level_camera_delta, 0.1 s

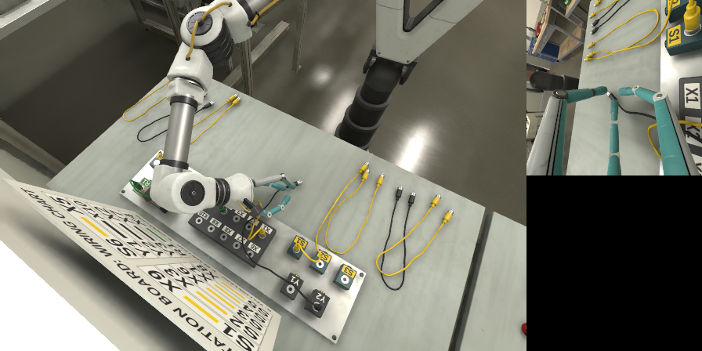R 51 631 276, 72 63 28, -59 78 -23, 22, tips 0 -22 199, 13 8 200, -13 8 199. Base. Camera 688, -2 89 46, 100 2 0

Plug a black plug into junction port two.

R502516507501501498501t500501500i500500500m499500500 B500500500
